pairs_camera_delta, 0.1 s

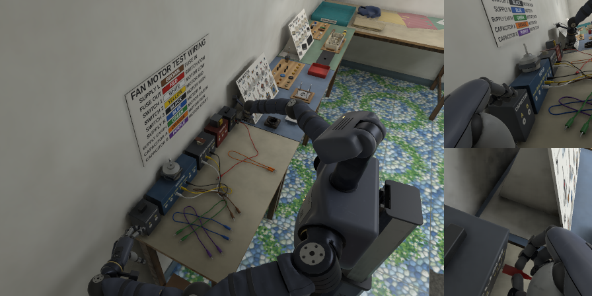R 99 -155 1758, -45 63 64, 46 -45 76, 0, tips 17 35 106, 19 55 109, 7 45 62, -10 43 56, -22 42 51. L -295 360 1071, 35 23 91, 13 95 -29, 96, tips 15 12 123, 21 -106 124, 4 -106 125, -13 -107 122, -28 -104 102. Camera 1166, 1 -71 -70

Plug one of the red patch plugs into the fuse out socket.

R: position x=-5 y=-1 z=+2 rotation rx=+0.0 ry=-0.1 rz=+0.1 grip=+1 thumb thumb_x=+4 thumb_y=+22 thumb_z=-14 index index_x=+4 index_y=-20 index_z=-15 middle middle_x=+0 middle_y=+0 middle_z=+0 ring ring_x=+0 ring_y=+0 ring_z=+0 little little_x=+0 little_y=+0 little_z=+0 | L: position x=-1 y=+0 z=+1 rotation rx=+0.0 ry=+0.0 rz=-0.1
